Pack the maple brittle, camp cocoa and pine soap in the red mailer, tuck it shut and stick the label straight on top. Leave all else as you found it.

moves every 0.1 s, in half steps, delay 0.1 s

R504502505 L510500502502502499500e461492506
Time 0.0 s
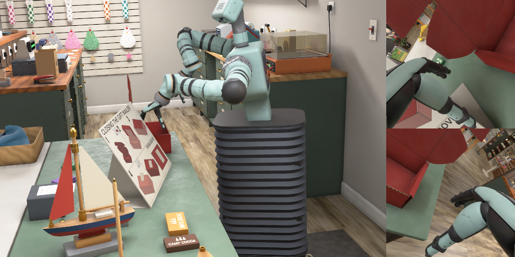C515 R470622838500600500402500518081t513490603i518589604m503589605e495550901 L451625732499600497599501485081t513510603i518411604m503410605e537582681

R506502499 L511504513504504498500
R509504496498500496500
R514510493494500492500
R522514489489500486500e502526521
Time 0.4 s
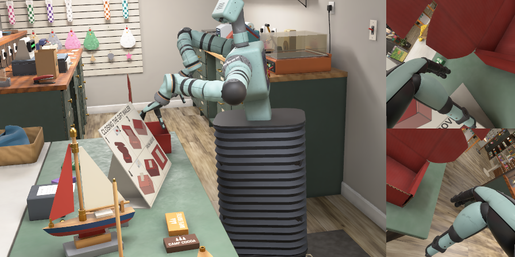C515 R471623837503600498402503518081t513490603i518589604m503589605e495551903 L452625733500600498599500483081t513510603i518411604m503410605e537583681

R529516486486500480500e502530521 L510500502
R537516480481500474500e502536523
R545518474475500468500e504536527
R551514468469500464500e507544532
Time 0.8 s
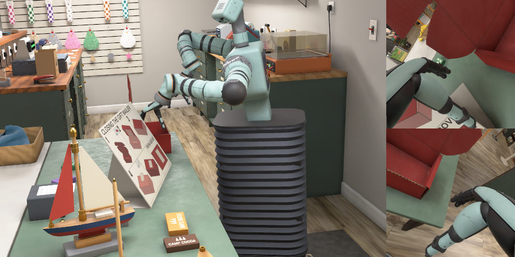C515 R479626833522596484404525516081t513490603i518589604m503590605e496554906 L452625733500600498599500483081t513510603i518411604m503410605e537583681

R555508462463502460500e509548536
R558498454456506455500e510548535
R559484447450510451500e513550536
R555466444443514448500e517552539
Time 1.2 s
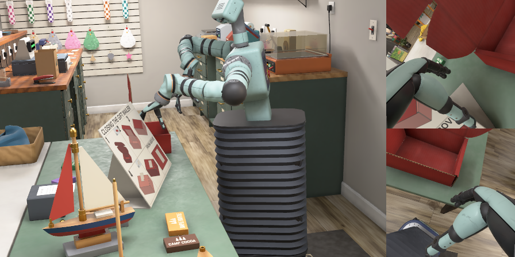C515 R490625824546579460416554509081t513490603i518589604m503590605e497560910 L452625733500600498599500483081t513510603i518411604m503410605e537584681

R545448442436520447500e520554537
R528430444431528445500e523558538
R508412452428536444500e526560539
R481400465425544443500e529560537
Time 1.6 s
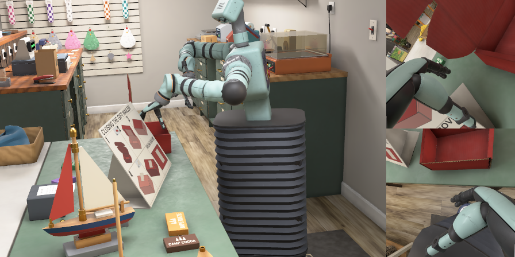C515 R498611811559528424445582487081t513490603i518589604m503590605e501568918 L452625733500600498599500483081t513510603i518411604m503410605e537583681

R450394484425554441500e533560535
R418394511425564441500e537566535
R392408544428572439500e542580535
R371430578432578438500e545584534
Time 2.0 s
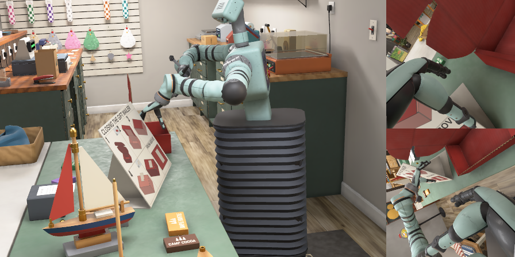C515 R479583811510455411474585454081t513490603i518589604m503590605e511577929 L452625733500600498599500483081t513510603i518411604m503410605e537583681

R362462609437584435500
R363498638444588430500e547572524
R378532661449590427500e545562520
R402562674454588424500e544550517
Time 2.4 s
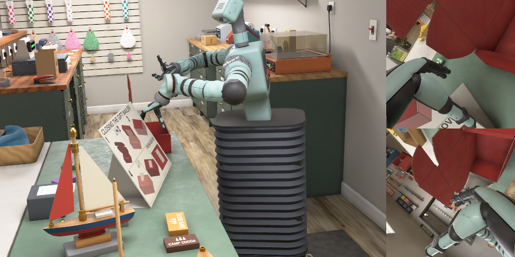C515 R446581841434441454479574436081t513490603i518589604m503590605e523588937 L452625733500600498599500483081t513510603i518411604m503410605e537583681

R433582673458584423500e535536512
R465590662457576421500e529526508
R494588643454570420500e518516505
R518574618449564423500e510510502
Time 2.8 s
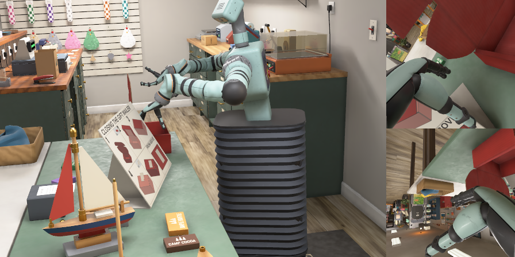C515 R435598874402480508481566427081t513490603i518589604m503590605e532592941 L452625733500600498599500483081t513510603i518411604m503410605e537583681

R534560592444558427500e502510499
R547544568441552433500e496510495
R556528546441548438500e493510495
R561512528444542440500e488510493
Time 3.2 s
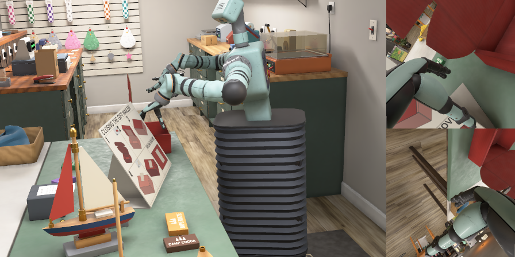C515 R444612894423548542476539411081t513490603i518589604m503590605e539592944 L452625733500600498599500483081t513510603i518411604m503410605e537583681

R563500516446538444500e483510493
R565490506449532449500e482512491
R563482501453528454500e482514491
R560474495459524458500e477514489
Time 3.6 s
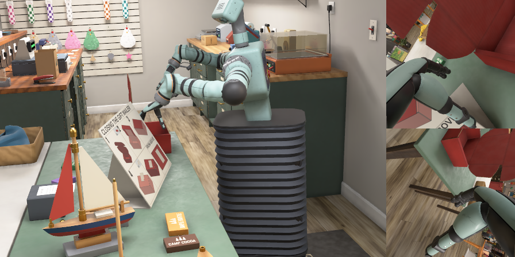C515 R457612895455583534467519408081t513490603i518589604m503590605e541591945 L452625733500600498599500483081t513510603i518411604m503410605e537583681

R556470493464518462500e475514490
R550468493466514467500e475514490
R547468495470512470500e475514490
R543472497476508474500e472512489
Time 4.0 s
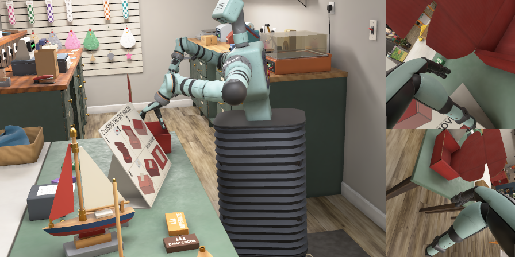C515 R470605893486598512458505410081t513490603i518589604m503590605e544591946 L452625733500600498599500483081t513510603i518411604m503410605e537583681

R537476498481506480500e472512489
R530478499486504485500e470514488
R524484499489502487500e468510489
R515490499492502493500e471508490
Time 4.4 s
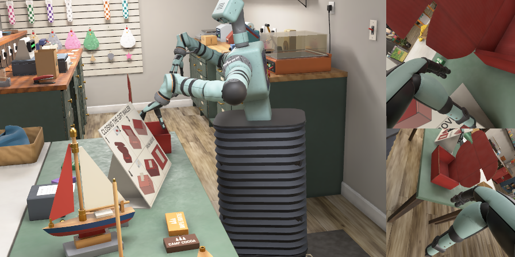C515 R476600892499600502456501410081t513490603i518589604m503590605e545591946 L452625733500600498599500483081t513510603i518411604m503410605e537583681

Re471510490
hold
R505500502
hold
hold
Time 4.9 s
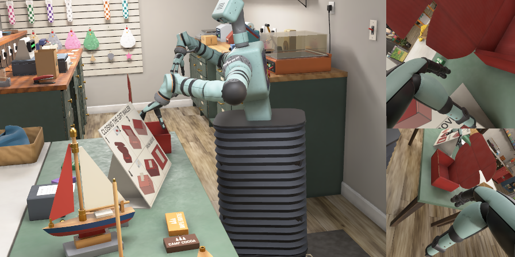C515 R477600892500600500455500411081t513490603i518589604m503590605e545591946 L452625733500600498599500483081t513510603i518411604m503410605e537583681

hold
hold
R508502503
hold
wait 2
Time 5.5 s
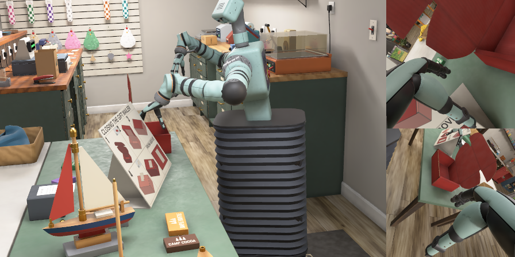C515 R477600892500600500455500411081t513490603i518589604m503590605e545591946 L452625733500600498599500483081t513510603i518411604m503410605e537583681

R505500502 L519498517502514499500
L529496533502526499500
L528498531502526499500
L526500525502522499500
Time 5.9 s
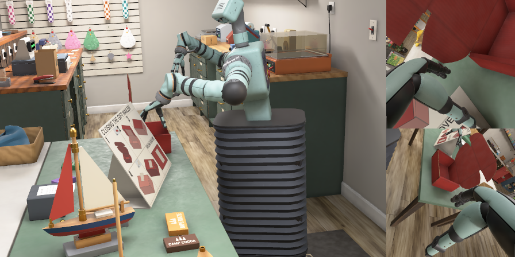C515 R477600892500600500455500411081t513490603i518589604m503590605e545591946 L454624738499600498596500472081t513510603i518411604m503410605e538584681

L527498527502524499500
L528494531502528499500
L527496529502526499500
L525498524502522499500
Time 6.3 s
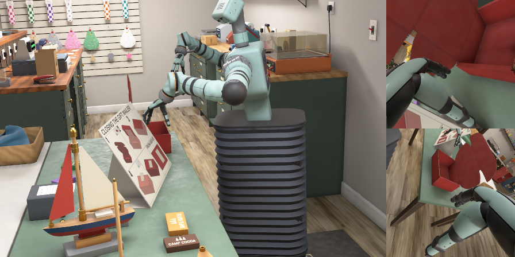C515 R477600892500600500455500411081t513490603i518589604m503590605e545591946 L458624743499600498590500457081t513510603i518411604m503410605e537584681

L525498524502520499500
L526496525504522498500
L524496526504524498500
L524498526502524499500
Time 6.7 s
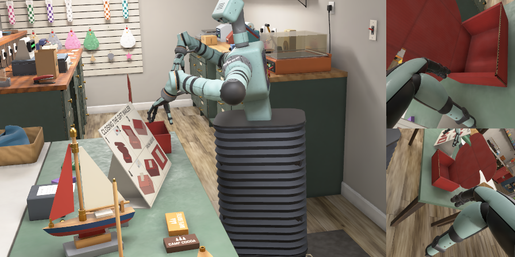C515 R477600892500600500455500411081t513490603i518589604m503590605e545591946 L462623750499600498581500442081t513510603i518411604m503410605e536583681

L524500522502522499500
L523498520502520499500e452488510
L523498524502522499500e449492509
L522500527502526499500
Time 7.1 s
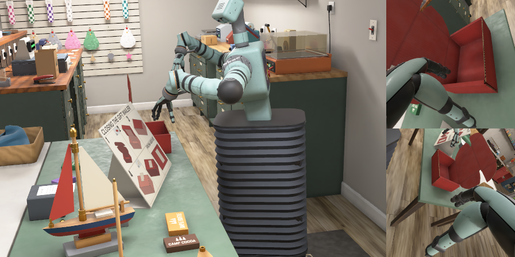C515 R477600892500600500455500411081t513490603i518589604m503590605e545591946 L464623754499600498572499431081t513510603i518411604m503410605e534582681

L522498523502524499500
L522496518502522499500
L522498518503524501500
L523500515503524501500
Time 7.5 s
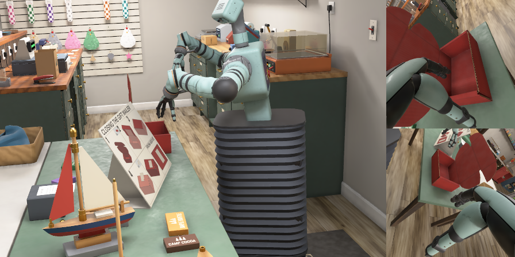C515 R477600892500600500455500411081t513490603i518589604m503590605e545591946 L467623761500600498559499419081t513510603i518411604m503410605e529581682

L519500506500516500500
hold
hold
hold
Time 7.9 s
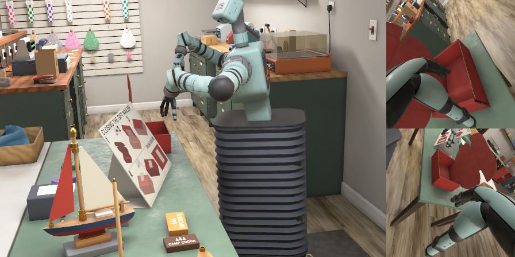C515 R477600892500600500455500411081t513490603i518589604m503590605e545591946 L469622764499600498549499413081t513510603i518411604m503410605e526580683

hold
hold
L512500492
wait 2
L509500491
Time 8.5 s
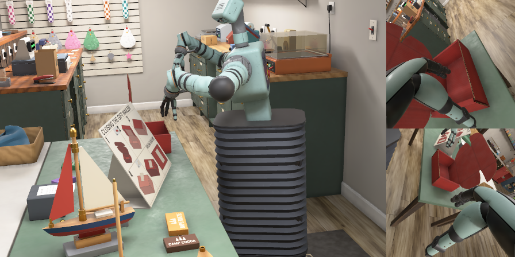C515 R477600892500600500455500411081t513490603i518589604m503590605e545591946 L469623764499600499549499413081t513510603i518411604m503410605e527580682

hold
hold
B500503502
B500509504
B500515507
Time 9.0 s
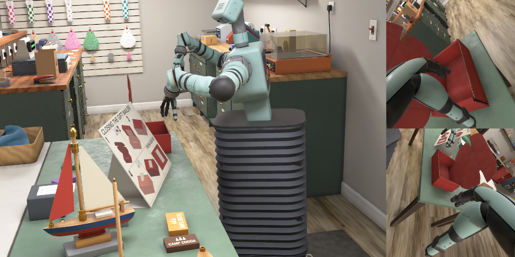C515 R477600891500600500455500410081t513490603i518589604m503590605e545591946 L470622763499600498549499413081t513510603i518411604m503410605e527580682

B500520510
B500526514
B501533517
B501538519
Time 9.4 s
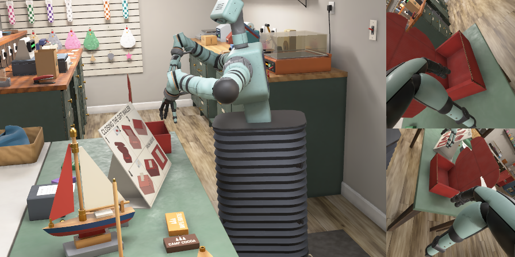C515 R472600878500600500459500409081t513490603i518589604m503590605e539591936 L469622750499600498552499415081t513510603i518411604m503410605e530580672

L508502489 B500543521
B500548524
B500552526
B499556528
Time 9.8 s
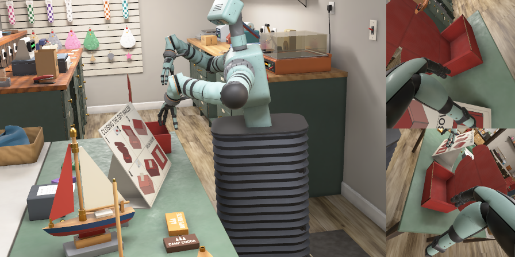C515 R465600852500600500465500406081t513490603i518589604m503590605e528591916 L470623724499600498558499419081t513510603i518411604m503410605e536580651

B499560530
B500564532
B500566533
B499569534
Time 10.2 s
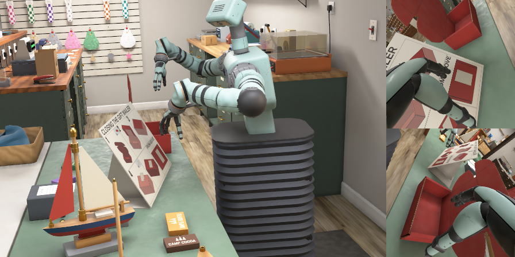C515 R456600810500600500475500403081t513490603i518589604m503590605e511591877 L476623683500600498566499425081t513510603i518411604m503410605e550580615

B499571535
B499572536
B499572537
B499572537
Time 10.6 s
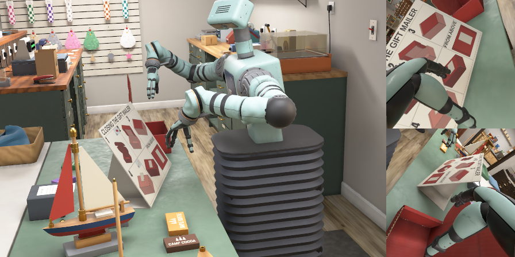C515 R453600772500600501485500401081t513490603i518589604m503590605e503591849 L485623647500600498573499432081t513510603i518411604m503410605e562580591

B499572536
B499572536
B499571536
B499568534
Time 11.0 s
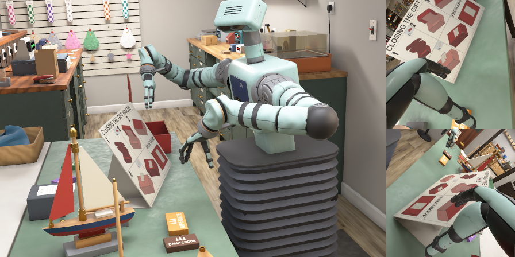C515 R453600727500600500496500400081t513490603i518589604m503590605e494591809 L499623607500600498580499441081t513510603i518411604m503410605e582580560

B499566533
B499564532
B499560530
L485498514 B500556528
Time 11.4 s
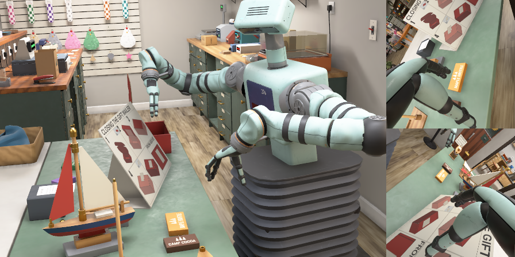C515 R461599686499600501506501400081t513490603i518589604m503590605e490591773 L518623571499600499586500449081t513510603i518411604m503410605e601579533

L490496512 B500552526
L498498505e497508499 B500547524
R509498505500500500500 L504498503e493506499 B500543522
Le495506498 B500538519
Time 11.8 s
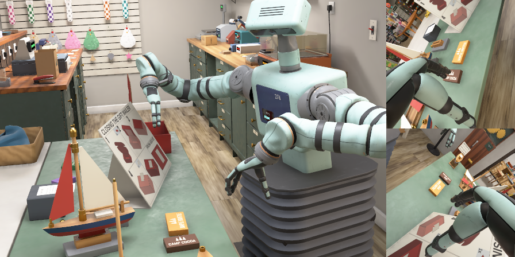C515 R464599657500600500513500401081t513490603i518589604m503590605e490592743 L531623547500600499590500456081t513510603i518411604m503410605e618578513

B500532516
L496498506 B500526513
R498504510 B500521510
B500515507
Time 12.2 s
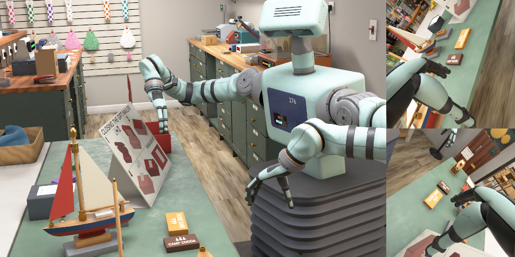C515 R470600638500600501518501402081t513490603i518589604m503590605e492592722 L542623531500600499592500460081t513510603i518411604m503410605e632577500

B500509505
L501498506
hold
hold
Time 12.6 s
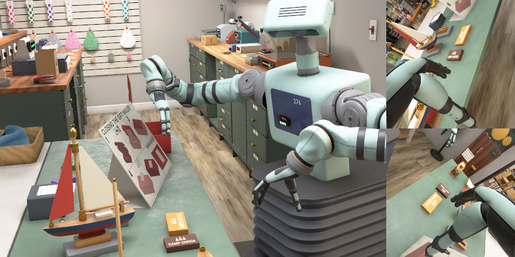C515 R472600635500600501519501402081t513490603i518589604m503590605e492592719 L544623528500600499592500461081t513510603i518411604m503410605e635577498

hold
hold
hold
hold
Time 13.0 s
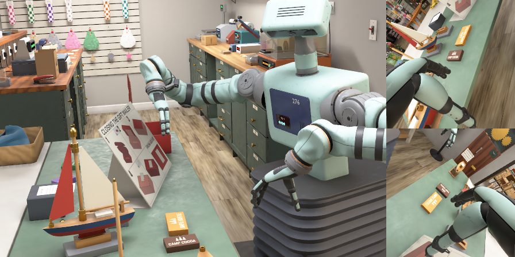C515 R471600635500600501519501402081t513490603i518589604m503590605e492592719 L543623529500600499592500461081t513510603i518411604m503410605e635578498

hold
R503502505500500500500 L475502530500494500500e460526486
R503500505 L448506557500486500500e415552477
L430508572500484500500e386580480
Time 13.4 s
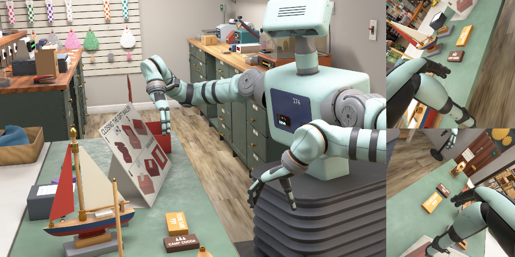C515 R472599635500600501519501402081t513490603i518589604m503590605e491591719 L538624534500600499594499466081t513510603i518411604m503410605e626582496

L421510581500482500500e367590491
L420510583500482500500e363578507
L425510583501482502500e373564522
L428508580501482502500e384550532
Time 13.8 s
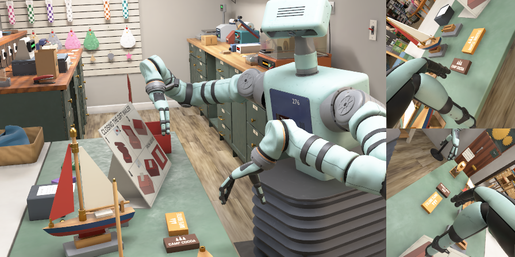C515 R471600635500600501519501402081t513490603i518589604m503590605e491591719 L523626547501600499597499477081t513510603i518411604m503410605e602594495

L429506577501482502500e390538540
L428504575499482503500e398530547
L425506574500482500500e406526554
L425508574500482500500
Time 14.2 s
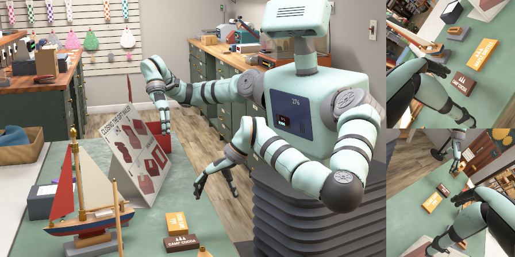C515 R471599635500600501519501402081t513490603i518589604m503590605e491591719 L504628564501600499600499492081t513510603i518411604m503410605e569602507

L429510577501480502500
L431508578501480502500
L434506574501482502500
L435506567501484502500
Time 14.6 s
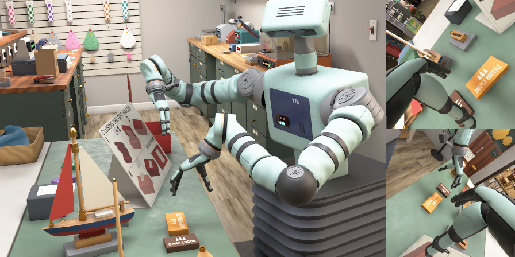C515 R471600635500600501519501402081t513490603i518589604m503590605e491591719 L488630580501600499600499507081t513510603i518411604m503410605e550603523

L443506557501486502500
L467504536501490502500
hold
hold
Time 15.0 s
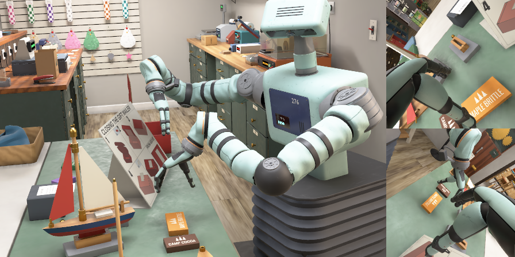C515 R471600635500600501519501402081t513490603i518589604m503590605e491591719 L480631587501600500599499514081t513510603i518411604m503410605e543603532

L504500503
L502506504t500498501i500502501m500503500
L502530504t500496501i500503501m500502500
L503558505t500484504i500510503m500506501
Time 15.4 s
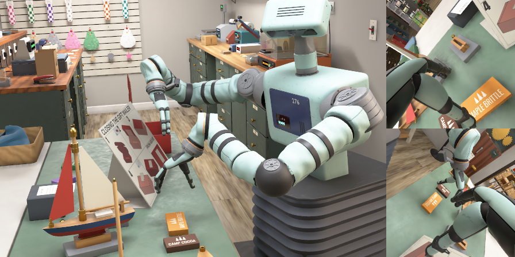C515 R472600635500600501519501402081t513490603i518589604m503590605e491591719 L480633587500600500599500514081t513509604i518412605m503412605e544603532

L501574506t500497501i500502501m500501500
L498578505t500502500m500501500
L500572504
L503562505
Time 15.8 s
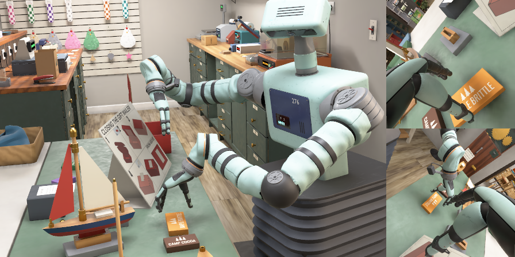C515 R471600635500600501519501402081t513490603i518589604m503590605e491591719 L479649587501600500599499514077t513505605i518416606m504414605e547612533

L504552505
L504540505
L503522505
hold
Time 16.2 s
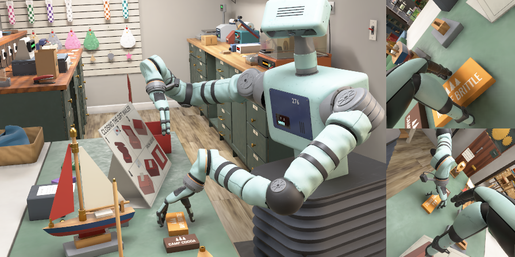C515 R471600635500600501519501402081t513490603i518589604m503590605e491591719 L480659588501600500599499514079t513507604i518416606m504414605e550617535

L502500504
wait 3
L503498505
L501498506
hold
hold
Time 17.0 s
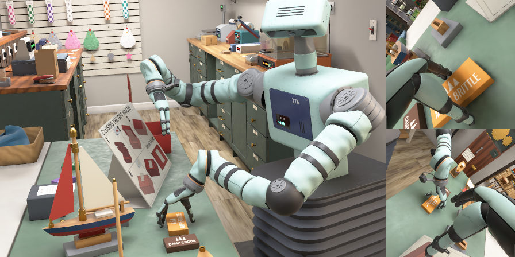C515 R471600635500600501519501402081t513490603i518589604m503590605e491591719 L479659588500600500599500514079t513507604i518416606m504414605e550617535

hold
Lt500494500i500502499m500505499
Lt500488500i500508499m500511499
Lt500488500i500508499m500512500
Lt500489500m500513501
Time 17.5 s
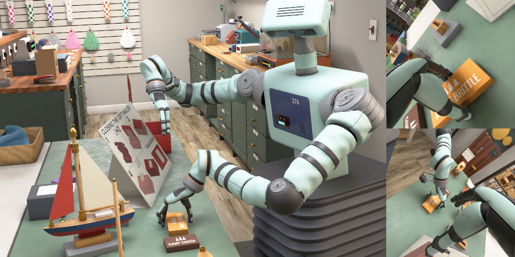C515 R471600635500600501519501402081t513490603i518589604m503590605e491591719 L479659588500600500599500514060t513497605i518424606m504424605e550617535

Lt500495500i500507499m500507501
Lt500494500i500505500m500499500
Lt499500500i500505500
Lt500493500i500504500m500503499
Lt501478497i500513499m500509499
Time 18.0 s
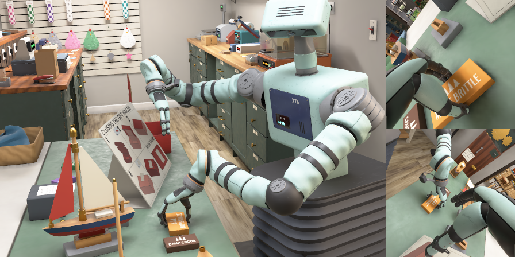C515 R471600635500600501519501402081t513490603i518589604m503590605e491591719 L479659588500600500599500514054t513494605i518428605m504426605e550617535

Lt503465492i499522497m500513498
R505510487 L503480501t503462490i499524496m500513498
R509522455 L502444499t503462489i499526495m500515497
R511530430 L502412499500502500500
R512534414498498501500 L504394503500504500500t503464489i500525495e480448477
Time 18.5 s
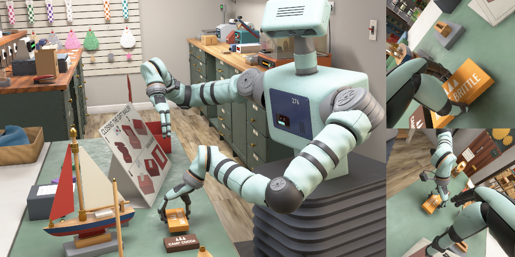C515 R473603628500600501519501402081t513490603i518589604m503590605e487594712 L479651588500600500599500514050t513491605i517429605m503429605e548614534

R512534410 L504392500498514501500t502466491i500524496m501514498
R514532409e466538390 L507400496499526498500t502470493i500521497m501512498
R517534407e474538386 L519422480499534498500t501473495i500518498m500511499
R519538406e482536386 L537448457500538500500t501476496i500516498m500510498
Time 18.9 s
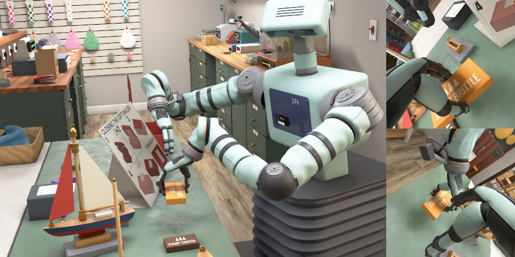C515 R475609610500600501520501402081t513490603i518589604m503590605e482600698 L480632587500600500600500503050t513491605i517429605m504429605e545604530

R519538406e491534386 L550466438500538500500t500478497i500515499m500509499
R516538405498498501500m499506499e498530385 L557470434500538500500t500479497i500514499
R514538406m499514498e504524385 L560472435497540499500
R513538407i497502499m501515497e508520385 L561474433497542499500t502471494i502517497m501509498
